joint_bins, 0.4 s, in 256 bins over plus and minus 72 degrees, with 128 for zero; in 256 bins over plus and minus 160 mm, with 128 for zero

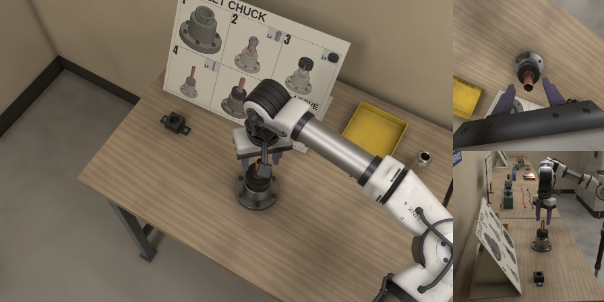R joints 21 109 -85 103 -70 91 40, 648 261 155, 0 -1 -100, -68 74 -1, 56. Torso joints 579. Base. Camera 242 94 1040, 39 24 -89, 52 -86 -1

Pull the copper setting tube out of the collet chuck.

128 125 124 130 124 124 129 116 128 128 128 128
